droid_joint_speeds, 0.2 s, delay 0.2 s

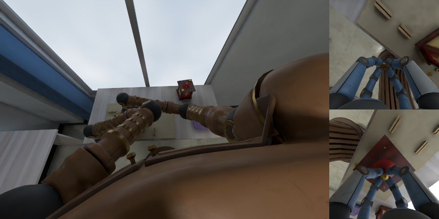R joints 15 30 -74 92 29 -99 91, 528 97 967, 0 0 -100, 88 -48 0, 18, tips 0 -18 178, 19 1 179, -1 20 178, -19 1 179. L joints -53 60 133 115 -42 -71 74, 412 334 906, 0 0 -100, 91 -41 0, 20, tips 0 18 178, 19 -1 179, 0 -22 179, -21 -1 178. Torso joints 624. Camera 95 -22 1848, 41 -15 -90, -35 -94 0

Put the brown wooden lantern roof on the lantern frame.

[0.01, -0.01, -0.01, -0.01, -0.01, 0.02, -0.01, 0.98, 0.000, 0.000, 0.000, 0.000, 0.000, 0.000, 0.000, 0.000, 0.000, 0.000, 0.000, 0.000, 0.00, 0.00, 0.00, 0.00, 0.00, 0.00, 0.00, 0.97, 0.000, 0.000, 0.000, 0.000, 0.000, 0.000, 0.000, 0.000, 0.000, 0.000, 0.000, 0.000, 0.000]
